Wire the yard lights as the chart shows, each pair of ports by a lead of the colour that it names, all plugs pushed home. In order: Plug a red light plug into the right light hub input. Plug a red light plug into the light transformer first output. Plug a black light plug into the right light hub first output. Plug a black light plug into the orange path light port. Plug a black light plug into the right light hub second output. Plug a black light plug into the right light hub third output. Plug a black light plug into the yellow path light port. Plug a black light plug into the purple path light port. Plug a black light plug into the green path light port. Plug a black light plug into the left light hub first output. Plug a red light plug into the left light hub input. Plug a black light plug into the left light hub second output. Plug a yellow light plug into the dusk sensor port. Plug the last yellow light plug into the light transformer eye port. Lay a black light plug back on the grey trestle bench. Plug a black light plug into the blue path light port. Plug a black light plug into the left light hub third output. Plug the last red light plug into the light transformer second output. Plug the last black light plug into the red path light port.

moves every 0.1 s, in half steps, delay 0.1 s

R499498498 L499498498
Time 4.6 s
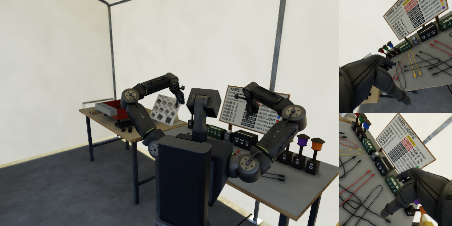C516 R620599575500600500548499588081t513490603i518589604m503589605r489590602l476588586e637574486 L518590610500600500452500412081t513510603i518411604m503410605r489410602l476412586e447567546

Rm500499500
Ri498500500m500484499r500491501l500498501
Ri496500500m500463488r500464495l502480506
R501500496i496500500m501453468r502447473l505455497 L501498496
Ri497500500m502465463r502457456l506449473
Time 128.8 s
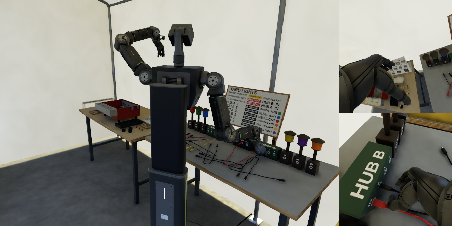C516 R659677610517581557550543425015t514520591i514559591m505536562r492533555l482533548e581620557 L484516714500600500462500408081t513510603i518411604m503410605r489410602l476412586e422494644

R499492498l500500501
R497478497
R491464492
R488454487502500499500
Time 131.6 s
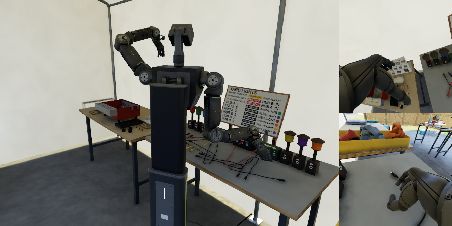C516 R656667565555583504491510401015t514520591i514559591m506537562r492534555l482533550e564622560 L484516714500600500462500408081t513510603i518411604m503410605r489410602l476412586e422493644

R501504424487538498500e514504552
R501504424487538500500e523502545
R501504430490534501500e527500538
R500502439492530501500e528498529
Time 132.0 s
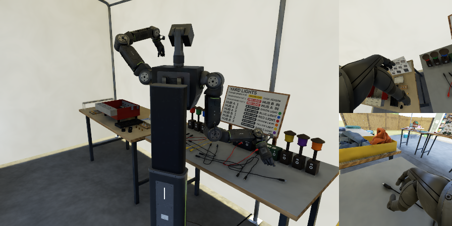C516 R657667551555582485469503405015t514520591i514559591m506537562r492534555l482533550e565623569 L484516714500600500462500408081t513510603i518411604m503410605r489410602l476412586e422494644

R500504454494522500500e524498522
R501504464494516502500e521498514
R502502479496510501500
hold
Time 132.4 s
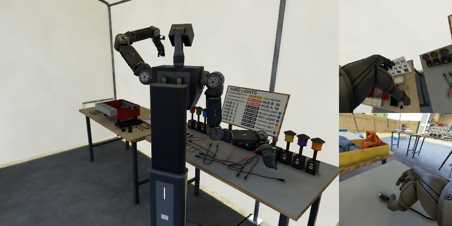C516 R657668543552582475457500410015t514520591i514559591m506537562r492534555l482533550e569622573 L484516714500600500462500408081t513510603i518411604m503410605r489410602l476412586e421493644

hold
hold
hold
R499510498e500512500 L499510496e500510500
R499526498e500528500 L499526496e500526500
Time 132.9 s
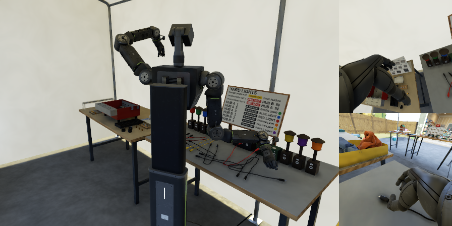C516 R657668543551582474456499410015t514520591i514559591m506537562r492534555l482533550e570622573 L484516714500600500462500408081t513510603i518411604m503410605r489410602l476412586e422493644

R499542498e500544500 L499540498e501542502
R499546498e501550502 L499544498e503548501
R500540500e501542502 L499538498e503542501
hold
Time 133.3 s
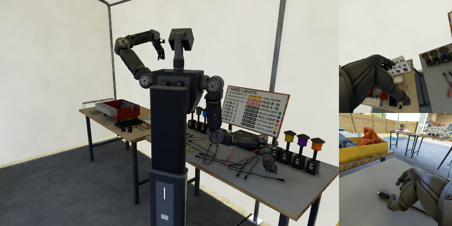C516 R657675543551582474456499410015t514520591i514559591m506537562r492534555l482533550e570628573 L484523714500600500462500408081t513510603i518411604m503410605r489410602l476412586e422499644

L501508496
hold
hold
hold
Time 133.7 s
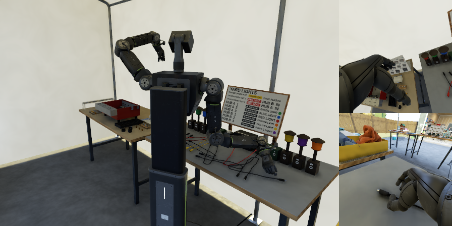C516 R657677543551582474456499410015t514520591i514559591m506537562r492534555l482533550e570631573 L484525714500600500462500408081t513510603i518411604m503410605r489410602l476412586e422502644

hold
R499500498
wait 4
R505502496
R511504494500502500500e514500512
R515510489500504500500e522498516
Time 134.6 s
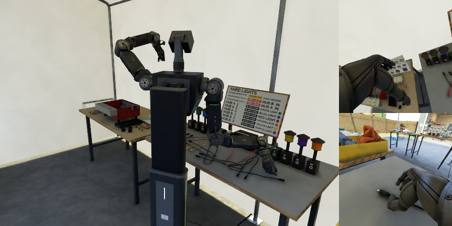C516 R657677542551582474456499410015t514520591i514559591m506537562r492534555l482533550e570631573 L484525714500600500462500408081t513510603i518411604m503410605r489410602l476412586e422502644

R519514486e527496519
R524522484502504499500e533494519
R524526482502504499500e538492520
R519532486e533494517
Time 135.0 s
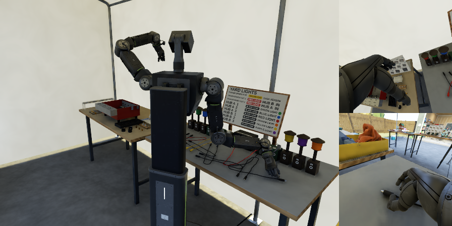C516 R661680540551582473454499411015t514520591i514559591m506537562r492534555l482533550e575631576 L484525714500600500462500408081t513510603i518411604m503410605r489410602l476412586e422502644

R512530490e525494513
R506526494e516496512
R503518497e512496511
R501512497e509498508
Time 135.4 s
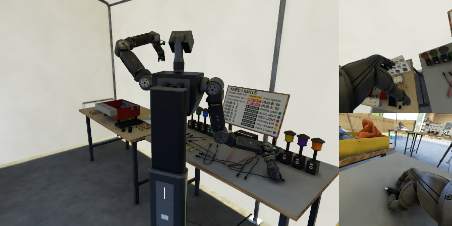C516 R663685539550582473453500412015t514520591i514559591m506537562r492534555l482533550e580629579 L485525714500600500462500408081t513510603i518411604m503410605r489410602l476412586e422503644

hold
hold
hold
hold
hold
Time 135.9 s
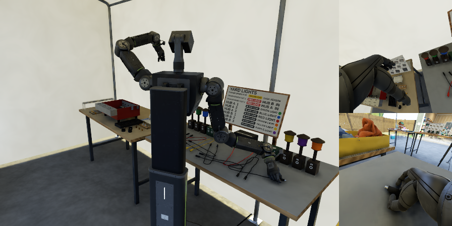C516 R663686539550582473453500412015t514520591i514559591m506537562r492534555l482533550e581629580 L484525714500600500462500408081t513510603i518411604m503410605r489410602l476412586e422503644

hold
R499502498m499500500
hold
R499502498
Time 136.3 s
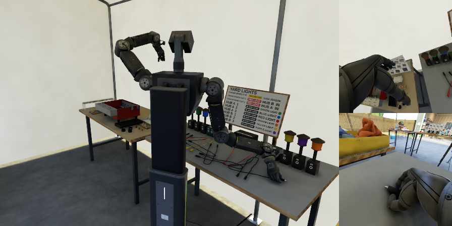C516 R663686539550582473453500412015t514520591i514559591m505537562r492534555l482533550e581629580 L484525714500600500462500408081t513510603i518411604m503410605r489410602l476412586e422503644

Rt501503499i500497500
Rt501505499i500495500
Rt501505500m501500500
Ri500495500
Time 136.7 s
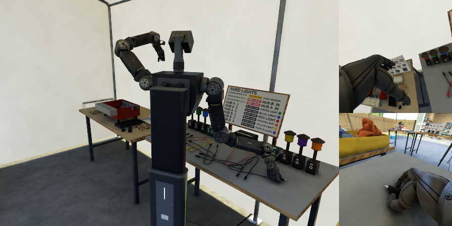C516 R663687539550582473453500412010t514523590i514556592m505536562r492534555l482533550e581629579 L484525714500600500462500408081t513510603i518411604m503410605r489410602l476412586e422503644

Ri501495500
Rt500501500i501495500
R499502498t499497500i500495500
Ri500495500
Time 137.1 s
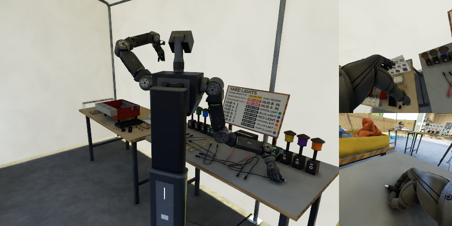C516 R663687539550582473453500412006t515525591i515551592m506536562r492534555l482533550e581629580 L484525714500600500462500408081t513510603i518411604m503410605r489410602l476412586e422503644

Ri501495500
Rt500498500i501495500
Rt500501500i500499500
Rt500506498i500496497m500500499r500500499l500500499
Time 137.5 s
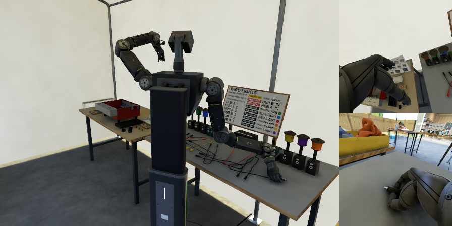C516 R663687539550582473453500412006t514522591i516546592m506536562r492534555l482533550e581629579 L484525714500600500462500408081t513510603i518411604m503410605r489410602l476412586e422503644

Rt501511496i502492494m500500497r500500497l500500498
Rt501512495i502489493
Rt501511495m500500497l501500498
Rt501508497i501492496m500500497r500500498l501500498
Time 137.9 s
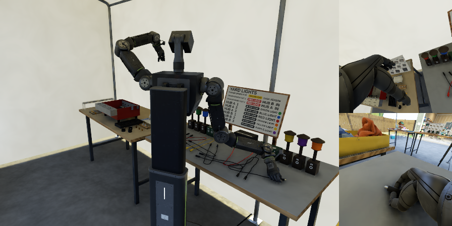C516 R663687539550582473453500412003t515526590i516545592m506537560r492534553l482533548e581629579 L484525714500600500462500408081t513510603i518411604m503410605r489410602l476412586e422503644

Rr500500498
Ri501491495m500500497r500500498l500500498
Rt501509497i502490495r500500498l500500498
Rt501510496i502489494m500500498r500500498
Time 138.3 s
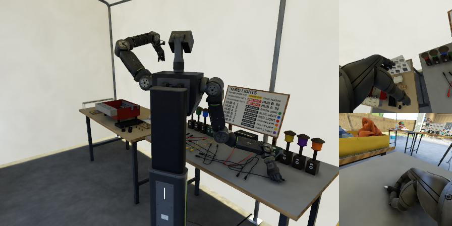C516 R663687539550582473453500412003t515526590i516546592m506537556r492534551l483533546e581629579 L484525714500600500462500408081t513510603i518411604m503410605r489410602l476412586e422503644

Rt501511495i502488493m500500498r500500498l500501498
Rt501512494
Rt501511495i502489493m500501498r500501499
Rt501507497i501492495r499501499l500501499
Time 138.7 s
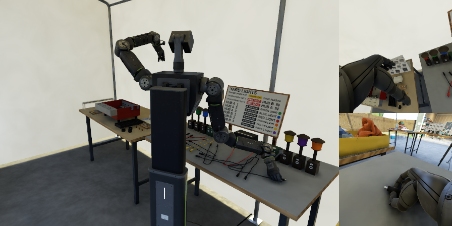C516 R663687539550582473453500412002t515526590i517545592m506537554r492534549l482534544e581629579 L484525714500600500462500408081t513510603i518411604m503410605r489410602l476412586e422503644

Rt500505498i500493496
Rr500501499
Rr500501499
Rt501506497i502492496
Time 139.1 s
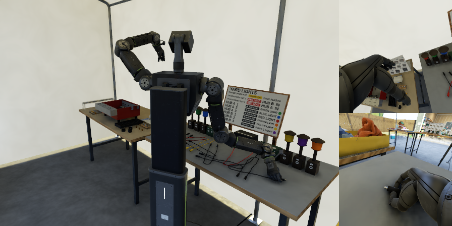C516 R663687539551582473453500412003t515526591i515546592m506538552r492535548l482535543e581629579 L484525714500600500462500408081t513510603i518411604m503410605r489410602l476412586e422503644

Rt501507497r500501499
Rt501508497i502491495
Rt500506498i500493496
hold
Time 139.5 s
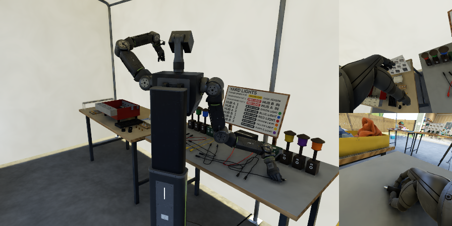C516 R663687539550582473453500412003t515526590i517546593m506538552r492536547l482535543e581629579 L484525714500600500462500408081t513510603i518411604m503410605r489410602l476412586e422503644

hold
Rt501507497i502492496
Rt501508496i502491495
R499498498t501510496i502489494
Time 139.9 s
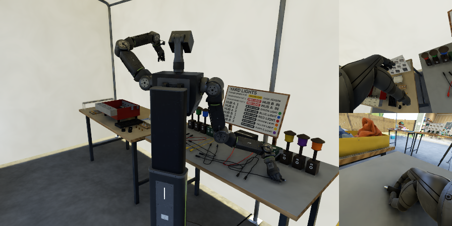C516 R663687539550582473453500412003t515526591i517546593m506538552r492536547l482535543e581629579 L484525714500600500462500408081t513510603i518411604m503410605r489410602l476412586e422503644

R499490496t500507497i500492495
R497480497t500506498i499493496
R499466498
R504458499500496500500e493498517
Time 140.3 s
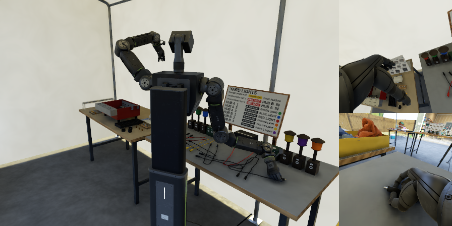C516 R663685538550582473453500412003t514526591i517546593m506538552r492536547l482535543e580629580 L485525714500600500462500408081t513510603i518411604m503410605r489410602l476412586e422503644

R519462500498486501500
R530472501499478503500
R537482503497472503500
R537488503499470503500
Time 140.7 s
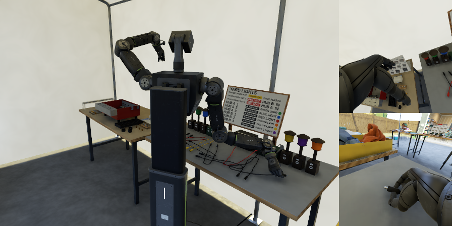C516 R665679539552582476459499409003t514526591i515546593m506538552r492536547l482535543e579629581 L484525714500600500462500408081t513510603i518411604m503410605r489410602l476412586e422502644

R537492505498468501500 L499498496
R537494505498468501500
R537496505498468501500t501507497i502492496
R537496505498468501500t501508497i502491495
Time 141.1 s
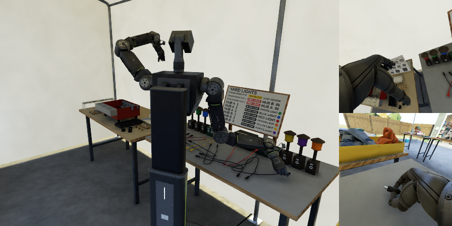C516 R672677540554583485477497403004t514526591i515546593m506538552r492536547l482535543e580629578 L484525714500600500462500408081t513510603i518411604m503410605r489410602l476412586e421502644

R536496508499468503500t501509496i502490494
R535494506497468503500t501510495i500489493
R537494505496470501500
R537496505498470501500t502508497i502491495
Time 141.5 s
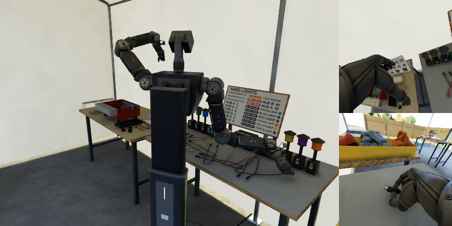C516 R680677542555584495498495400003t514526591i516545593m506538552r492536547l482535543e582629573 L484525714500600500462500408081t513510603i518411604m503410605r489410602l476412586e421502644

R539496503498470501500t502509496i501490494
R538496501498468501500t502510495i502489493
R536496501496468499500t501511495
R534496500496468499500t502512494i502487491
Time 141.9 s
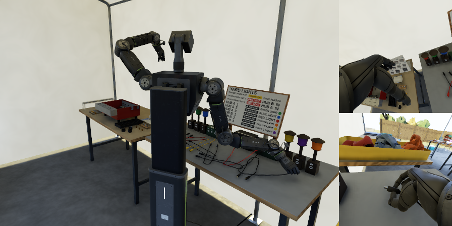C516 R686676543554584502514494401003t514526591i517545593m506538552r492536547l482535543e584629569 L484525714500600500462500408081t513510603i518411604m503410605r489410602l476412586e421502644

R531498499496468499500i502487492
R532498496496470499500
R534498495495470497500
R534496495495470497500
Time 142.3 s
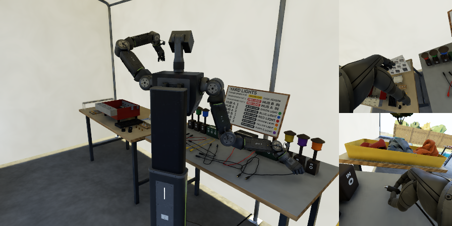C516 R692676543553584511534490407003t515526590i516545593m506538552r492536547l482535543e587628562 L484525714500600500462500408081t513510603i518411604m503410605r489410602l476412586e421502644

R534496500495468497500
R537496505495468497500
R547498510495470497500
R552500517497476499500
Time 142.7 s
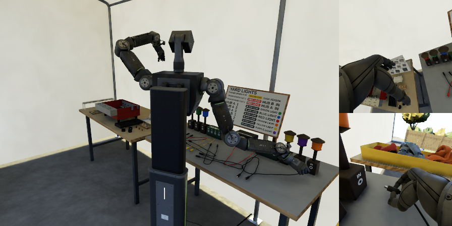C516 R698676544552584517549487414003t515526590i516545593m506538552r492536547l482535543e590626557 L485525714500600500462500408081t513510603i518411604m503410605r489410602l476412586e422502644

R549502522499484498500
R539504525
R530504522500498500500
R519502515t500511495i502488492
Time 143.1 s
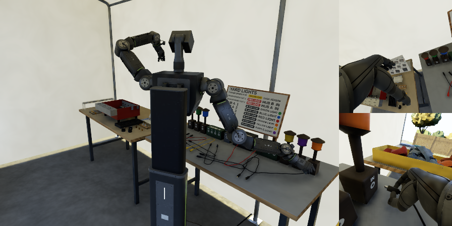C516 R707677548551583521558485420003t515526590i516545593m506538552r492536547l482535543e600622558 L485525714500600500462500408081t513510603i518411604m503410605r489410602l476412586e422502644

R509500508t500508497i502491494
Rt499506498i501493496
Rt500506498
hold
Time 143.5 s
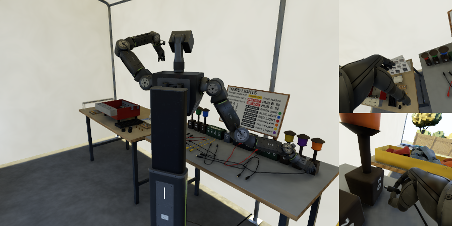C516 R709677550551584521558485420003t515526591i516545593m506538552r492536547l482535543e602621559 L485525714500600500462500408081t513510603i518411604m503410605r489410602l476412586e421502644

hold
hold
R499498498
hold
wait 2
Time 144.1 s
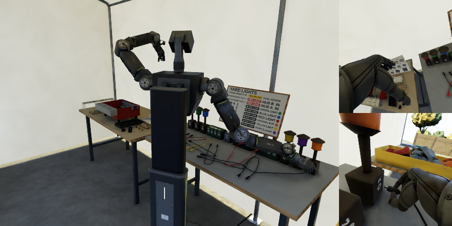C516 R709677550551584521558485420004t514525591i515546593m506538552r492536547l482535543e602621559 L485525714500600500462500408081t513510603i518411604m503410605r489410602l476412586e421502644

hold
hold
hold
hold
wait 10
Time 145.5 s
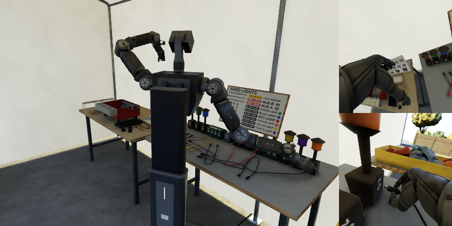C516 R709677550551584521558485420004t514525591i515545593m506538552r492536547l482535543e602621559 L485525714500600500462500408081t513510603i518411604m503410605r489410602l476412586e421502644

hold
hold
hold
hold
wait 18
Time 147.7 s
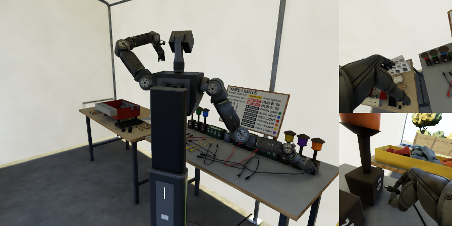C516 R709677550551584521558485420004t514525591i515545593m506538552r492536547l482535543e602621559 L485525714500600500462500408081t513510603i518411604m503410605r489410602l476412586e421502644

hold
hold
hold
hold
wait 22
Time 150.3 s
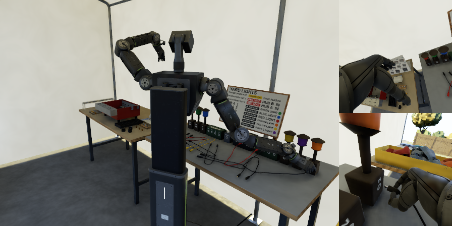C516 R709677550551584521558485420004t514525591i515545593m506538552r492536547l482535543e602621559 L485525714500600500462500408081t513510603i518411604m503410605r489410602l476412586e421502644

hold
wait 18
R501500502499500503500
R501502504497500503500
R502502508497500503500
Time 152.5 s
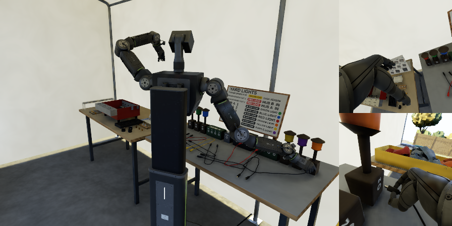C516 R709677550550584521558485420004t514525591i515545593m506538552r492536547l482535543e602621559 L485525714500600500462500408081t513510603i518411604m503410605r489410602l476412586e421502644

R502502508497500503500
R502500506497500503500
hold
hold
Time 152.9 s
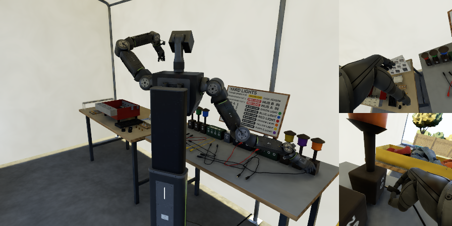C516 R710678551549585519559485420004t514525591i515545593m506538552r492536547l482535543e603620560 L485525714500600500462500408081t513510603i518411604m503410605r489410602l476412586e421502644

hold
hold
hold
hold
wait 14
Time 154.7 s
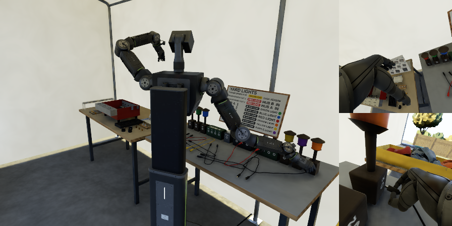C516 R710678551548586519559484421004t514525591i515545593m506538552r492536547l482535543e604620561 L485525714500600500462500408081t513510603i518411604m503410605r489410602l476412586e421502644

hold
hold
hold
hold
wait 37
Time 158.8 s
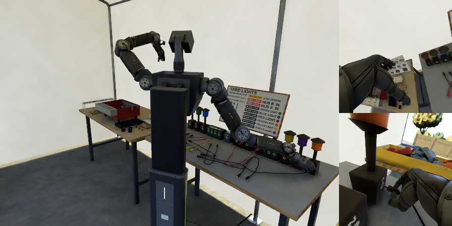C516 R710678551548586519559484421004t514525591i515545593m506538552r492536547l482535543e604620561 L485525714500600500462500408081t513510603i518411604m503410605r489410602l476412586e421502644

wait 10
R500498500499500503500
R503498503497500505500
R502498506495500506500
R502498506
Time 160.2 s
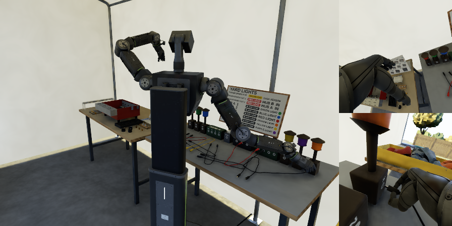C516 R710677552547587518559484421004t514525591i515545593m506538552r492536547l482535543e604620561 L485525714500600500462500408081t513510603i518411604m503410605r489410602l476412586e421502644

R501498504
R503498503
R505500503501500502500
R505498503
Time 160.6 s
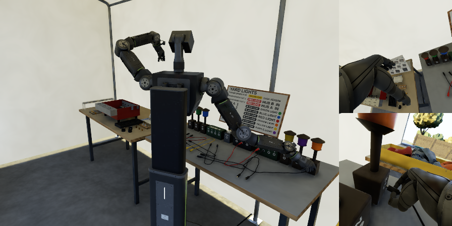C516 R711677553546587517559484421004t514525591i515545593m506538552r492536547l482535543e605619562 L485525714500600500462500408081t513510603i518411604m503410605r489410602l476412586e421502644

R506496505
R506496505t500508496i502492495
R506496505t500509495i502491494
R506496505t501510495i502490494
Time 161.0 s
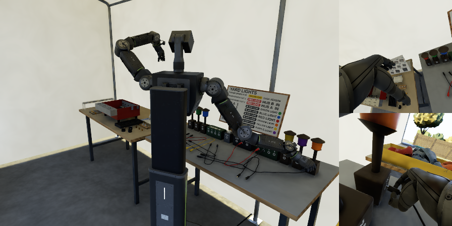C516 R712677553545588517559485421003t513526591i517546593m506538552r492536547l482535543e607618562 L484525714500600500462500408081t513510603i518411604m503410605r489410602l476412586e422502644

R506496506t501511495i501489493
R507498508t502511495i502488493
R507496508t503512494i503487492
R507496508
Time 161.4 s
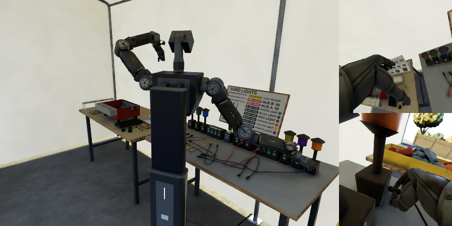C516 R712677554545588517559485421003t512526590i515546592m506538552r492536547l482535543e608618563 L484525714500600500462500408081t513510603i518411604m503410605r489410602l476412586e422502644

R500500500
R498500501
hold
hold
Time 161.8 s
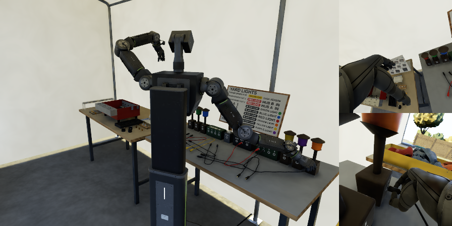C516 R712677554545588517559485421002t513527590i516546592m506538552r492536547l482535543e608618563 L484525714500600500462500408081t513510603i518411604m503410605r489410602l476412586e422502644

hold
hold
R498498501t502509496i502489494
R496498499t501504499i501496498
Rt500499500i499500500
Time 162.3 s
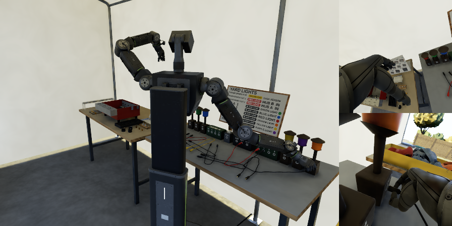C516 R712677554545588517559485421003t513526590i516546593m506538552r492536547l482535543e607618563 L485525714500600500462500408081t513510603i518411604m503410605r489410602l476412586e422502644

R497498497i500501500
R494500494t500498499i500501499
R488500489t500498499i500502499
R484500484t499495500i499505499m500500501r500500501l500500501
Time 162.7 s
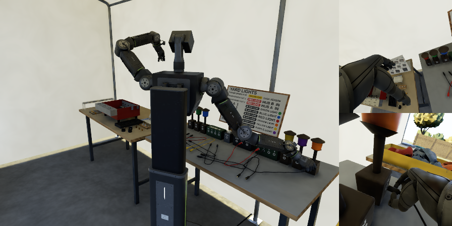C516 R711677553545588517559485421007t513524590i515548592m506538552r492536547l482535543e606619562 L485525714500600500462500408081t513510603i518411604m503410605r489410602l476412586e421502644

R484500482t499493501i498511499m500499505r500500503l500500502
R487502485t500496500i499508499r500497504l500499503
R490502488t501500500m500500505r500498505l500498505
Rt502503500m500500505r500499503l500499503
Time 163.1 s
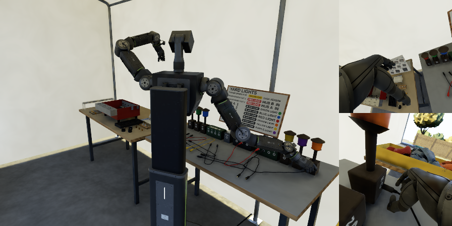C516 R709677551545588517559485421016t513518590i514557591m506537557r492534550l482534545e604620560 L484525714500600500462500408081t513510603i518411604m503410605r489410602l476412586e421502644

Rt501503500r500500502l500500502
Rm499500503r500500502l500500501
Rr500500503l501499502
Rm500500501
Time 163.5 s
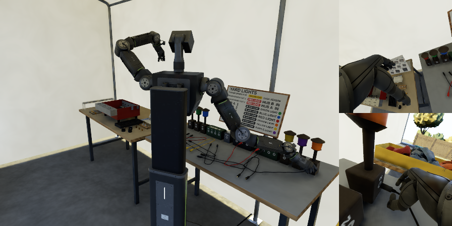C516 R709678550545588517559485421013t514521590i514558591m505537562r492533554l482533548e603620560 L485525714500600500462500408081t513510603i518411604m503410605r489410602l476412586e421502644

hold
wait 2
R498498501t500502500i500498500
R497500503t500504500i500495500
hold
